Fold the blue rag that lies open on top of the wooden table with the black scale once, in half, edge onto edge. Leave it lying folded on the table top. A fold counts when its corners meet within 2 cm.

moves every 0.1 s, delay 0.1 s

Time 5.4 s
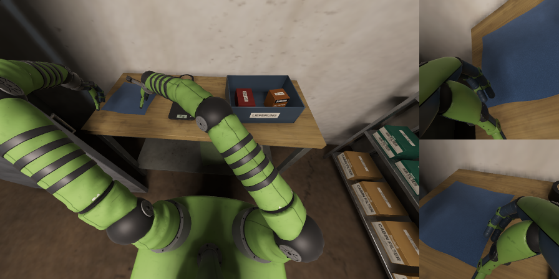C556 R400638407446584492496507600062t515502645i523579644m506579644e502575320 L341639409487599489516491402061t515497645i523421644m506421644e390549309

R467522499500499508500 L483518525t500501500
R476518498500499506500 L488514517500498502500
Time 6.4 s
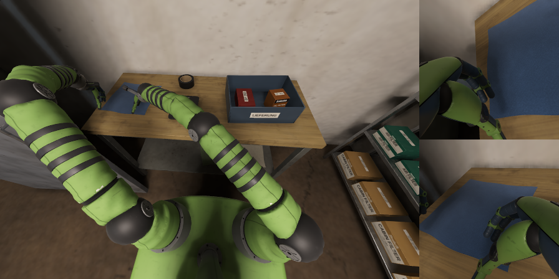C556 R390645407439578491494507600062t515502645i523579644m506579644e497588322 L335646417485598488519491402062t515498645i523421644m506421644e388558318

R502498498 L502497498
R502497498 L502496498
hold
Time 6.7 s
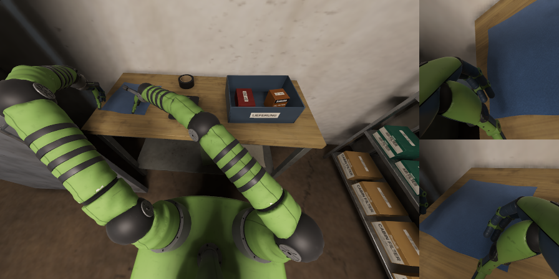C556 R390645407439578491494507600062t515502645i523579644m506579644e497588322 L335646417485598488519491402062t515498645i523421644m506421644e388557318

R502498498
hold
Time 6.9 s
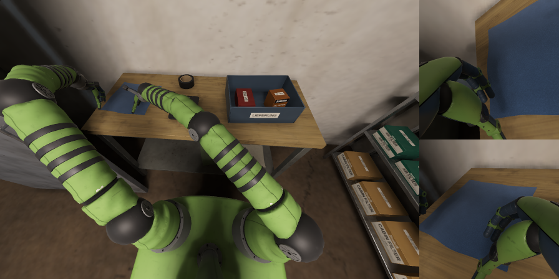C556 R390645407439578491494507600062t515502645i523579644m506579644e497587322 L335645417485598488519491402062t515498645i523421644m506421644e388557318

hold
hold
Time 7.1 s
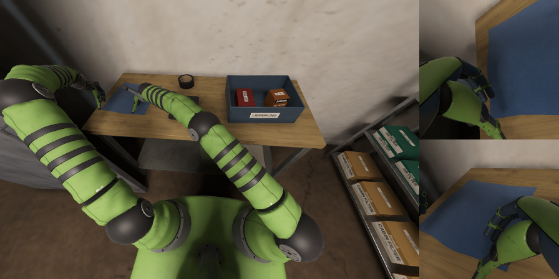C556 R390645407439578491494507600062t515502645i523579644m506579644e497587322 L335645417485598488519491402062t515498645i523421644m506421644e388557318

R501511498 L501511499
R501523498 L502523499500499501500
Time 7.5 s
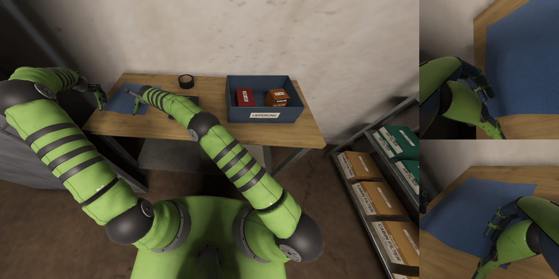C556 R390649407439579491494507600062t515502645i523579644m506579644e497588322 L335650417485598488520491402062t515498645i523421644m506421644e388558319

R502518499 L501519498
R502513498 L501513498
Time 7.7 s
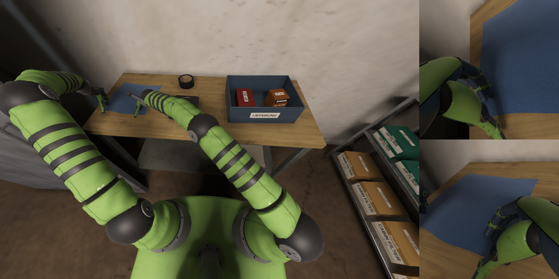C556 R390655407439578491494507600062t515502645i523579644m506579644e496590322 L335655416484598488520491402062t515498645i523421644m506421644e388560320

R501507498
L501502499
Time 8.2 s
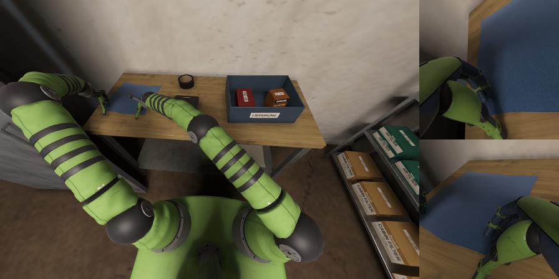C556 R390656407438578491494507600062t515502645i523579644m506579644e496591322 L335657417484598489520492402062t515498645i523422643m506421644e387561320

R510501488499494496500t500507502i500496500m500498500 L509502486499499499500t500492502i500505500m500503500
R518501478499490494500t500513502i499492499m499495499 L516502474498498499500t500498500i500501500m500501500
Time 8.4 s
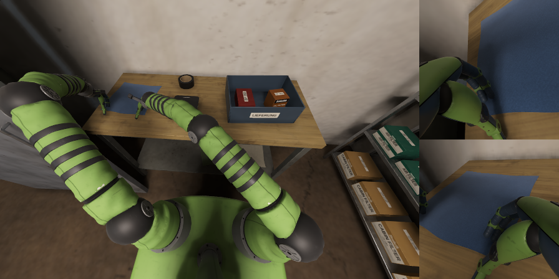C556 R390656407439579491493506600062t515503645i523579644m507579644e496591322 L335657416484598489520492402062t515498645i523422643m506421644e387560320

R523501470500488492500t499499500i500499500m499499500 L521501465t500492501i500505499m500503499
R527500464500487491500m499500501 L525501459499498500500t500503499i501498501m500499500
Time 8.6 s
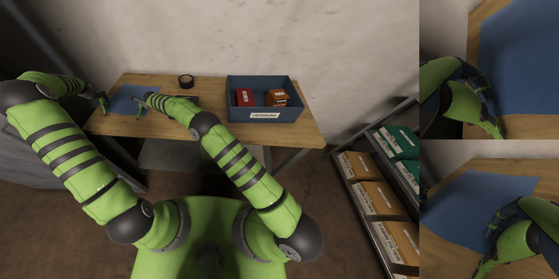C556 R392656404442580488489507599053t515509647i523576644m507578643e498587323 L337657413485598489521492403055t515493646i522425643m506423644e389557318

R528500462501486490500 L526501456499498500500i501497501
R528500462501486490500t500497499 L527500456499497500500t500504499i501495502m500499501
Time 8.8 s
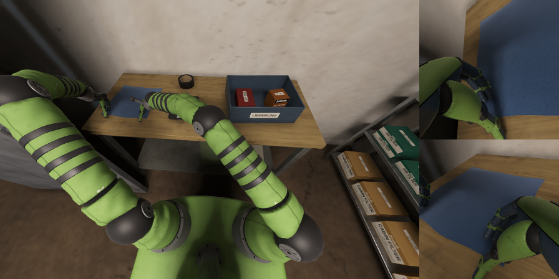C556 R397656399446583485482507598055t515507646i523576644m507577643e502580322 L341657407485598488522492403052t515492646i522426643m506424643e391552315

R528501462501486490500 L527501456
R528501462501486490500 L527501456499498499500
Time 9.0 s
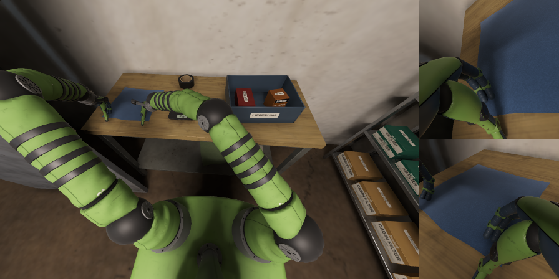C556 R401656393452586482475507597059t514504646i523577644m507578644e505573322 L345657400485598488523492403058t515496646i523423643m506422644e393547311

R528501461502486491500 L526502455499498500500
R527503459507488492500m499499501 L526504452504498501500
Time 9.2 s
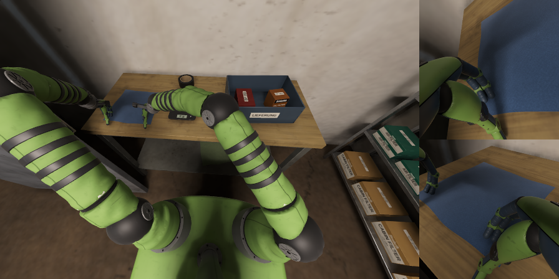C556 R407656385460589479466507594059t515504645i523577644m507578644e510565320 L350656392485598488525492403058t515495646i523421644m506422644e398540305

R527506456513491495500 L526506450510499503500
R525508456517494498500m498499501 L524508451515501504500
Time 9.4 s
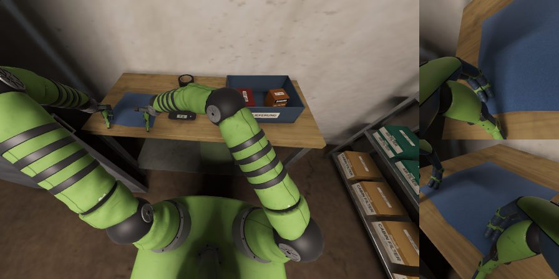C556 R411656381464591479461505592059t515504645i523577644m507578644e511562319 L354657387484598490526494404058t515495646i523421644m506422644e399538302

R523510458519496500500 L522509455518502505500
R519511466519499503500 L517509462519503505500i500501500
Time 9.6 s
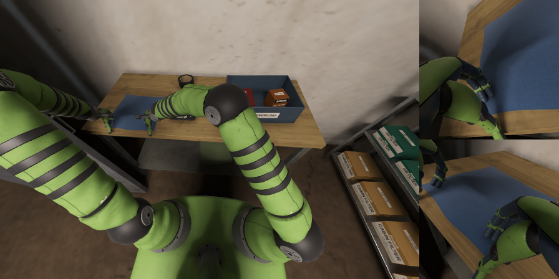C556 R414657374465593487457497590059t515504645i523577644m506579644e509555310 L357657379482598498525503403059t515495646i523421644m506423644e403534298

R516512473520502505500t500503500i500498500m500499500 L513510469520503506500t500498500i500503500m500503500
R510512481520505508500t500507501i500496499m500497499 L507510478521503506500t500497501m500501500
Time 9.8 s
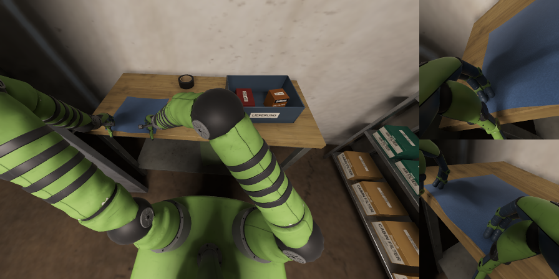C556 R417658369464593498456485589059t515504645i523577644m506580644e502550297 L360659374479597510524515404059t515495646i523419644m506423644e404532294

R505511488520507509500t501515502i499491498m500493498 L504509487522504506500t500489502i499508499m500504499
R501510493520508510500t501526502i499484496m500487498 L501508492523504506500t500499500i500501499m500501499
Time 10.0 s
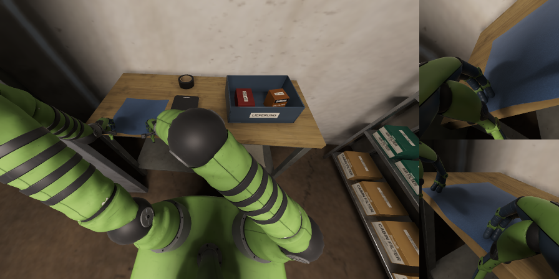C556 R419660366459591509459473587056t515507646i523575643m506581643e493551284 L361660371476594523521528406056t515494646i523420644m506424644e403532294

R500508495520508511500t501529501i499483496m500485498 L500508495523504506500t500490501i499507499m500504499
R500507496519507510500t501527499i499484496m499483498 L500506496521504506500t500501499i500502500m500502500
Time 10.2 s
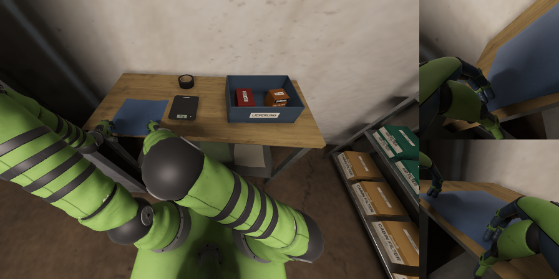C556 R419661366454586521465461585039t515519648i522568642m506578642e484557273 L361661370473590535518541410048t515488647i523423644m506426643e400535297

R500506497516506509500t501515499i499490499m499485499 L500504497518504505500t500497500i500507501m500504501
R500504499510505505500t499477498i501511505m499495502 L500501499512502504500t500499500i500504501m500504501
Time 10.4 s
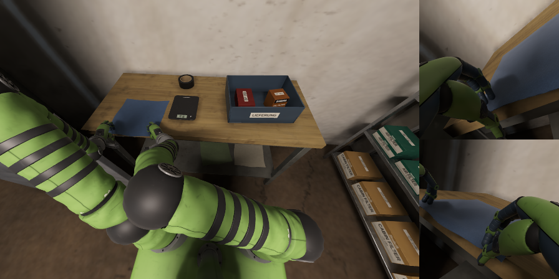C556 R418661366449579535472446580007t516540647i522556639m506569642e474568261 L361662370471582549513555417045t515487647i523426643m506428643e396541305

R500503500505503503500t498473498i502512506m500494503 L500499501507501502500t500496500i500506500m500504500
R500501501t499475498i502512505m500494502 L501497502t500496500i500506500m500505500
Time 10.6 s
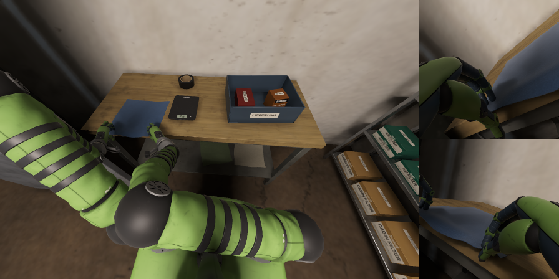C556 R418661366448575540476441577010t516537648i522557641m506567642e473571259 L361662370470578555511560420043t515487647i523428644m506430644e396542306

R500501502t500497499i501499500m500500501 L500497502t500496500i500506500m500505500
R499501503t500506500i499496498m500500499 L500497502t500496500i500505500m500505500
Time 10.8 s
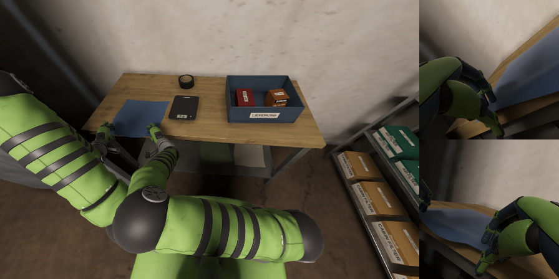C556 R418661366447574542477440576034t515518647i523567645m506566644e472572258 L361662371470577556511562422037t515484647i523431644m506432644e395543307

R499501503t500516500i499490496m499498498 L500497503t500495500i500506500m500505500
R499499503t500502500i500495500m500495500 L501497503i500506500m500505500
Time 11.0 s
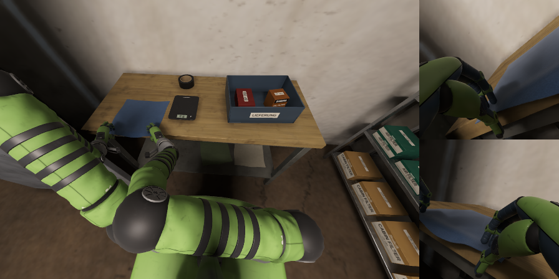C556 R417661367447574542477440577029t515521647i523564643m507566643e472572259 L361661371470577557511562422031t515481647i523434644m506436644e395543307

R500498502t500503500m500493501 L501497502t500496500i500506500m500505500
R500498502i500499502m500491501 L500497502t500496500i500507499m500505500
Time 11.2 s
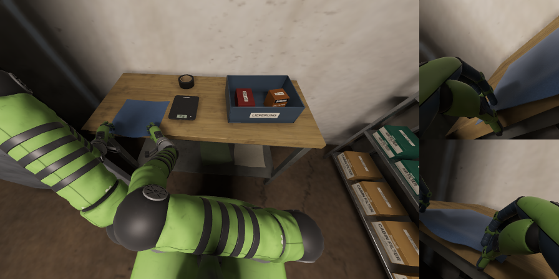C556 R417661367447574542477440577019t515528647i523559642m506565643e472572259 L361661372470577557511562422026t515479647i523437644m506439644e395543307

R500498501t500504499i500496500m500494500 L500497502t500496500i500507499m500505500
R499499501t500503500i500495500m500501500 L500497501t500496500i500507499m500505500
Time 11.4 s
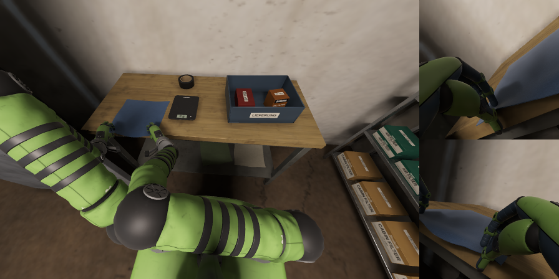C556 R417660368447574542477440577020t515526647i523559644m507561644e472572259 L361661372470577557511562422021t515477647i523439645m506442644e396542306

R499499500t500505500i500495500 L500497500t500496500i500507500m500505500
R499498499i500495500 L500497500t500496500i500507500m500505500
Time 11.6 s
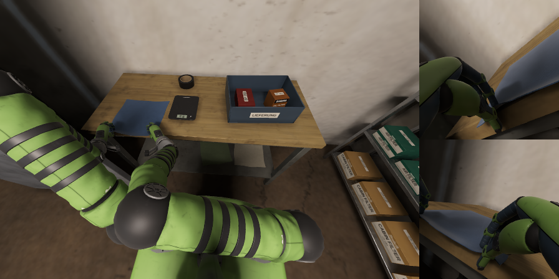C556 R417660368448574542477440577014t515529646i523555644m507561644e472572260 L360660373470577557511562422015t515474647i524442644m506446644e396542306

R499497499t500504499i500495500 L500497499t500496499i499502499m500505500
R499496499t500503499i500495500 L500497499m500505500
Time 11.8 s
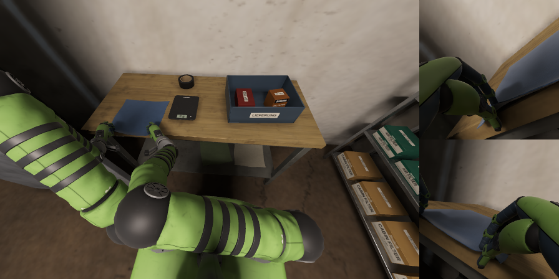C556 R417660368448574542477440577012t515531646i523553644m507562644e472572260 L360660373470577557511562422011t515472647i524444645m506448644e396542306

Rt500504499i500495500 Lt500496500m500506500
Rt500505500i500494500 Lt499495500
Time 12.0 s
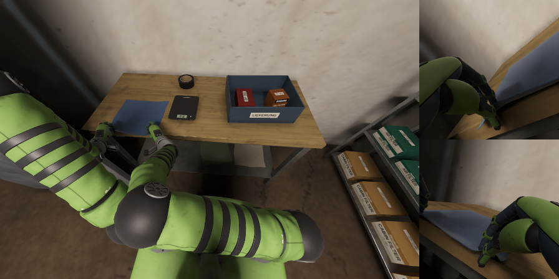C556 R417660368448574542477440577008t515533646i523550644m507562644e473571260 L360659373470577557511562422008t515470646i523445644m506450644e396541305

Rt500505500i500494500 Lm500501499
Rt500505499i499493499
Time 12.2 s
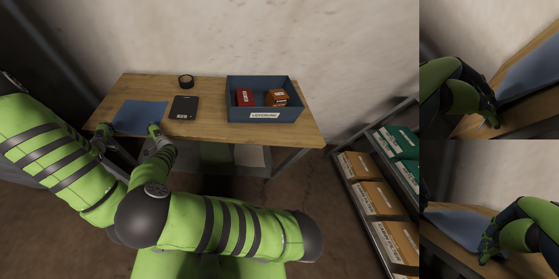C556 R417659368448574542477440577006t515534646i524549645m507562644e473571260 L360659373470577557511562422006t515469646i523444644m506451645e396541305

Rt500503500i498495498m500498500 Lt500496499
Rt501517498i496487493m499494498
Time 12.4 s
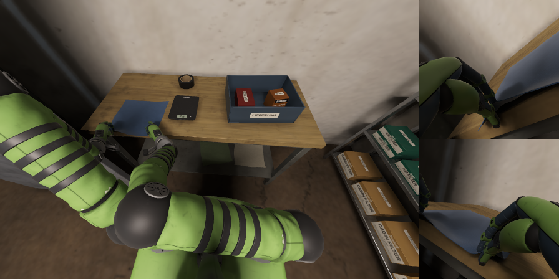C556 R416659368448574542477440577005t515535646i524547646m507562644e473571260 L360659373470577557511562422005t515467646i523444644m506450645e396541305

Rt503532494i494479488m499489495 Lt500496499
Rt504539491i493475486m499488495 Lt500495499
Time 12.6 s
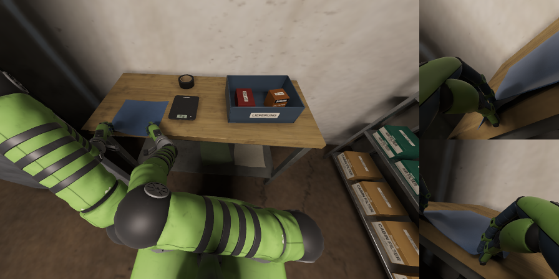C556 R417659368448574542477440577002t514536646i524547645m506559643e473571260 L360659373470577557511562422004t515466646i523444644m506449645e396541305

Lt500495499m500502499
Rt506534493i497476487m500492497 Lt500492500i500505498m500505498
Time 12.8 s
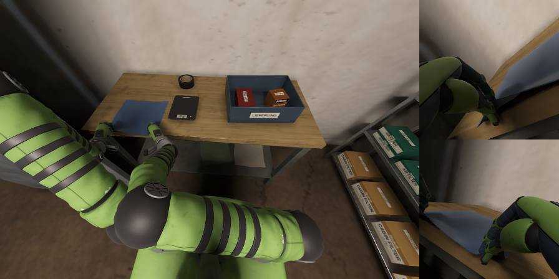C556 R416659368447574542477440577000t512538645i521547645m506558643e473571259 L360659373470577557511562422003t515464646i523444644m506448645e396541305

Rt505532493i495477488 Lt501482498i498512496m500509496
Rt505534492m500491496 Lt501488499i499509497m500507497
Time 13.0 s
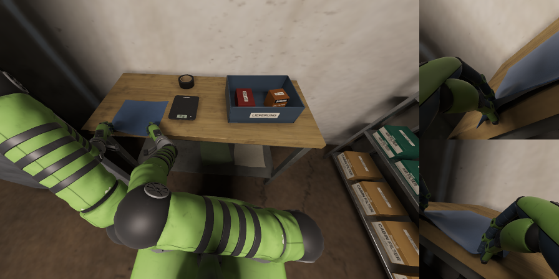C556 R417659368448574542477440577000t513538645i523547645m506558643e473571259 L360659373470577557511562422001t515463646i523445644m506448645e396541305

Rt505537491i494475486m500490496 L501499500t500493500i499504499m500506498
Rt505531493i494477488m500492497 Lt500494499
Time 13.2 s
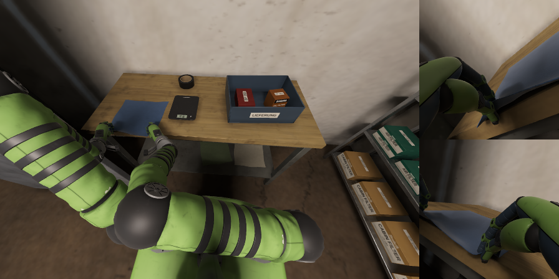C556 R416659368448574542477440577000t512541645i523546645m506555642e473571259 L360659373470577557511562422001t515463646i523446644m507448645e396541305

Rt505526495i494479490m500494498 Lt500493499
Rt504521497i495482492m500495499 Lt500492499i500504498
Rt504516498i496486494m500497500 Lt501490499i500505498m499506497
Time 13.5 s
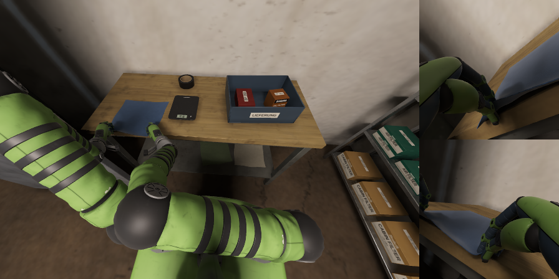C556 R416659368448574542477440577000t513540645i525545645m506555642e473571259 L360659373470577557511562422001t515464646i522446644m507448645e396541305

Rt503511499i496489495m500498500 Lt501489499
Rt504506500i499491497m500500501 Lt501488499i499506498m499507497
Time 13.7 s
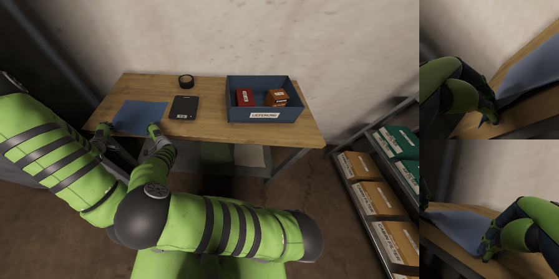C556 R416659368447574542477440577000t512540645i523545645m506555642e473571259 L360659373470577557511562422001t515464646i523447643m506448645e396541305

Lt501487499
Lt501486498i499507497
Lt501485498m500508496
Lt501490499i499505498m500507497
Lt500494500i499502499m500506498
R502497500 L500496500
R502493500 L500492499t500492499i499503498m500506497
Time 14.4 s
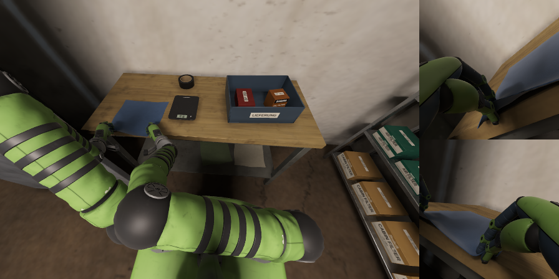C556 R416659368447574542477440577000t512539645i524545646m506556643e473571259 L360659373470577557511562422001t515464646i523447644m506448645e396541305

R502489505498501500500 L501488504498501500500t500491499i499505498
R502486512496502501500 L501485511495503499500t501490499m500506497
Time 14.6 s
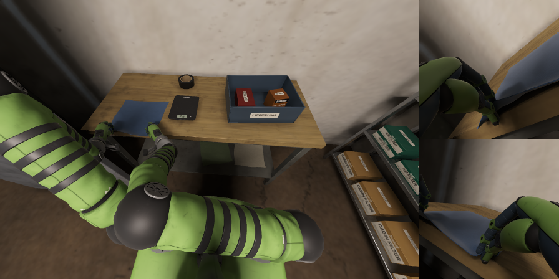C556 R416659368447574542477440577000t512539645i524545646m506556643e473570259 L360658373470577556511562422001t515464646i523446643m506449645e396541304

R502479521494504501500t504509499i497491495m500498499 L501478521492505498500t501489499i499506498
R503470529491506502500t504510499i497490495 L501470529489507498500t501488499m500507497
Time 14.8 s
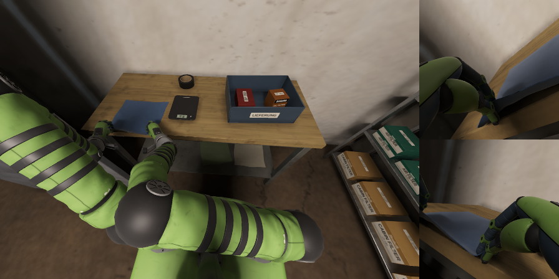C556 R417657370448575541478442578000t512539645i524545646m506556644e474568261 L361656374471578555510560421001t515464646i523446643m506449645e397539302

R504463536490507502500t504511499 L502464535487508498500t501487499i499506498
R505460540489507503500t504512499i496489495m500497499 L503461539485509498500t501486498i499507497m499507496
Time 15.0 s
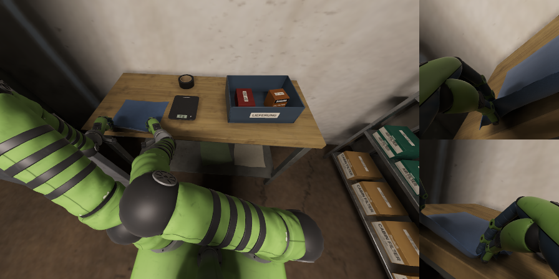C556 R417651375448577539482446582000t512539645i525545646m506556643e479562267 L361651380475583550507554416001t515464646i522447643m507449645e400534294

R505464544489507503500 L503464542485509498500t501485498m499508496
R504468547489507503500t503514498i495488494 L502468545485508498500t501484498i499508497
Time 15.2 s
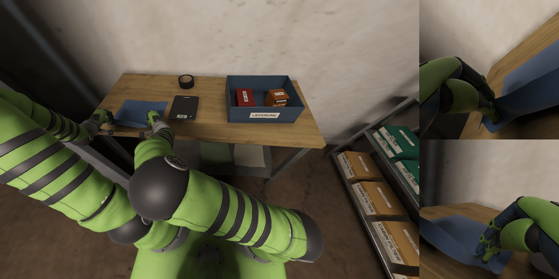C556 R417646381449578536485450585000t512539645i525545646m506556643e481560270 L361647385477586546504548412001t515464646i522447643m507449645e401532292

R505475546490507503500t504515498 L502475544487507498500t501483498i499509497
R505482542491506502500t504516498i495487494 L501483541488506498500t501482498i499509496m500509496e500507519
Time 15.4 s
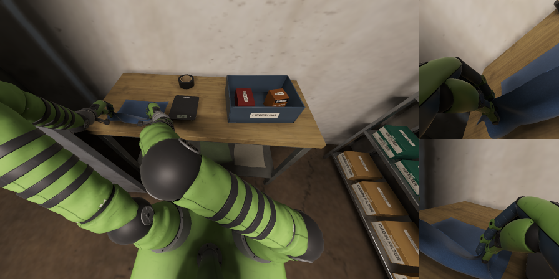C556 R418641388449579533490456589000t512539645i525545646m506555643e486557277 L362642392481590539500540408001t515463646i523447643m506449645e402532291

R504489533493504502500t504517498i495487493m500496498 L501489533491505499500t501481498i498509496
R503493521i495486493 L500494520t501480497i498510495
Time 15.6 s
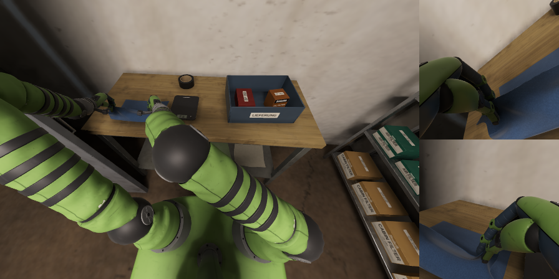C556 R419638397449581530494462592000t512540645i524545646m506555643e490556286 L362638400484593532496532405000t515463646i523448643m506449645e402533295

R502496509498501501500t504518497 L500496509498501500500t501479497m499510495
Lt502478496i499511495
